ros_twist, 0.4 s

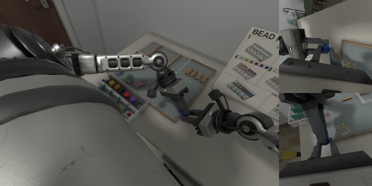R 379 127 883, -6 70 -71, 100 8 0, 27. L 377 146 901, 7 -71 -70, 14 71 -69, 27. Base. Head 50 53. Camera 88 57 1341, 39 46 -80, 77 -64 0

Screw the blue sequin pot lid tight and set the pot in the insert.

right_twist: {linear: {x: -0.001, y: 0.001, z: -0.001}, angular: {x: 0.00, y: -0.01, z: 0.00}}
right_gripper: {position: 0.048}
left_twist: {linear: {x: 0.000, y: 0.000, z: 0.000}, angular: {x: 0.00, y: 0.00, z: 0.00}}
left_gripper: {position: 0.000}
cmd_vel: {linear: {x: 0.000, y: 0.000}, angular: {z: 0.000}}
head: {pan: 0.00, tilt: 0.00}
